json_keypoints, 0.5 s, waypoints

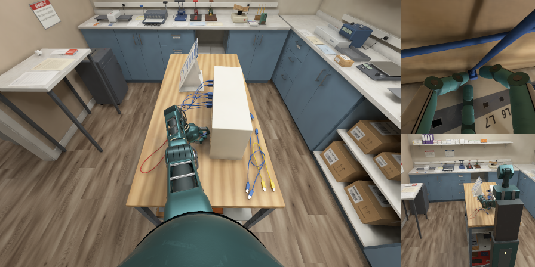R 656 -21 18, 41 -63 -66, 83 -3 55, 21, tips 0 -8 152, 25 14 152, -17 10 153. Base. Head 0 50. Camera 107 0 685, 64 0 -77, 0 -100 0
{"arm": {"points": [606.6, 54.4, 96.9, 639.0, -20.8, 6.8, 673.4, -22.0, 29.6], "thumb": [0.0, -8.4, 152.4], "index": [24.9, 14.4, 152.1], "middle": [-17.1, 9.9, 152.8]}, "base": [0.0, 0.0, 0.000], "head": [0.000, 0.872]}

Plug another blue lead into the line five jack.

{"arm": {"points": [607.1, 54.0, 97.8, 639.1, -20.3, 6.7, 674.2, -21.3, 29.5], "thumb": [0.0, -8.3, 152.2], "index": [25.9, 15.4, 153.1], "middle": [-17.0, 9.8, 152.9]}, "head": [0.008, 0.872]}
